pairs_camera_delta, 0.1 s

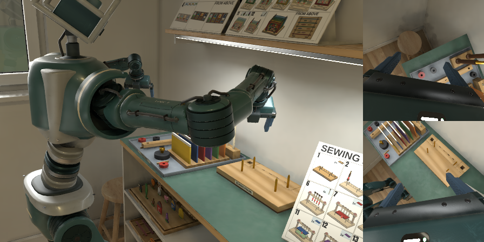R 202 17 1061, -1 61 79, 100 3 -1, 110. L -204 -121 1707, 4 70 71, 99 7 -12, 110. Base. Camera 615, 2 -95 -30

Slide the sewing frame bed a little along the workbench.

R: position x=+0 y=+0 z=+0 | L: position x=+0 y=+0 z=+0 | base forward=+3 left=-6 turn_left=-0.3
